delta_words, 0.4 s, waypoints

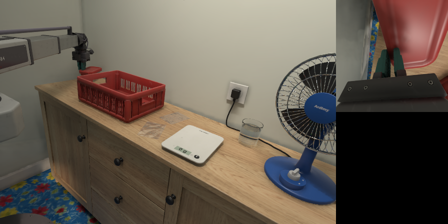R -536 345 1365, 0 100 0, 99 0 -17, 11. Base. Camera 427, 4 40 91, 99 -10 0

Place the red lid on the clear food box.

R down 1 tipaway 0 open 39 B500500500
